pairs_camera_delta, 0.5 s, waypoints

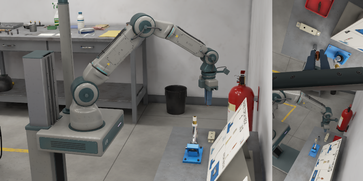R 342 54 2059, 3 95 32, 28 30 -91, 11. Base. Camera 918, -3 -95 -31

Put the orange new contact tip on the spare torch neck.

position x=-66 y=+12 z=-83 rotation rx=-0.1 ry=+1.0 rz=+0.7 grip=-11 | base forward=+0 left=+0 turn_left=+0.0
